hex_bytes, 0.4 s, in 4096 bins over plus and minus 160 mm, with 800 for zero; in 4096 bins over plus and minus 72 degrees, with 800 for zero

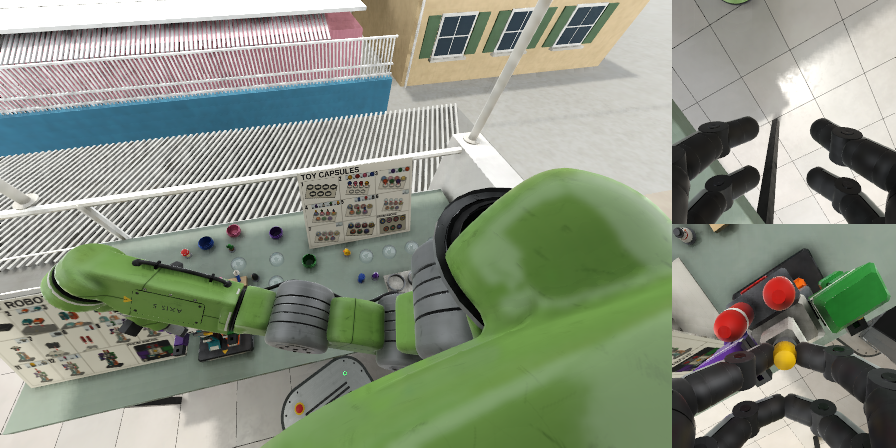R -351 581 139, 0 100 0, 95 0 -31, 9, tips 18 -11 145, 18 13 145, -18 5 142, -18 -5 142. L -556 705 -167, 0 100 0, -31 0 -95, 32, tips 18 24 147, 18 -24 147, -18 -24 146, -18 24 147. Base. Camera 847, 0 82 58, 100 0 0

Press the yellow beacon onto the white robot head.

7FC7F6797800800800ECB8006B08AE8009DC9178009628DB8006A98D97F67FD805800800800BF6800800800800800800800800800800800800800800800
